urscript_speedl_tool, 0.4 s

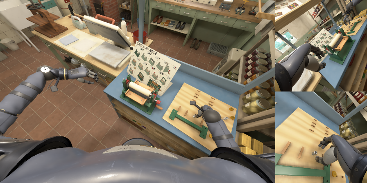R 428 670 227, 0 100 0, 74 0 68, 36, tips 15 21 124, 24 72 125, 6 72 125, -10 40 66, -22 39 60. L -275 497 379, 40 90 15, -84 43 -32, 20, tips 15 -30 125, 24 -64 126, 7 -64 126, -10 -40 66, -22 -39 59. Base. Camera 747, 0 85 52, 100 0 0

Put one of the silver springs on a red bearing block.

speedl(in_tool([0.001, 0.000, 0.083, 0.00, 0.00, -0.02]), a=5) # right
rq_move(158) # right
set_thumb([0.000, 0.000, 0.000]) # right
set_index([0.000, 0.000, 0.000]) # right
set_middle([0.000, 0.000, 0.000]) # right
set_ring([0.000, 0.000, 0.000]) # right
set_little([0.000, 0.000, 0.000]) # right
speedl(in_tool([0.000, 0.000, 0.000, 0.00, 0.00, 0.00]), a=5) # left
rq_move(202) # left
set_thumb([0.000, 0.000, 0.000]) # left
set_index([0.000, 0.000, 0.000]) # left
set_middle([0.000, 0.000, 0.000]) # left
set_ring([0.000, 0.000, 0.000]) # left
set_little([0.000, 0.000, 0.000]) # left
set_base([0.000, 0.000, 0.000])
